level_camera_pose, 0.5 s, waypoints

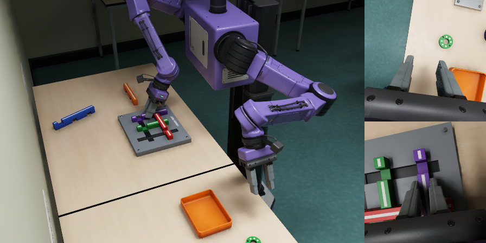R -165 896 1372, -43 88 -18, -38 0 92, 19. L 207 802 833, 16 91 -39, -92 0 -38, 42. Base. Camera 936, -1 57 82, 100 3 0
R459724593457588482462500592019 L552701458516591461408500462042 B500500500

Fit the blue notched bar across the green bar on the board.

R459721593457588482462500592042
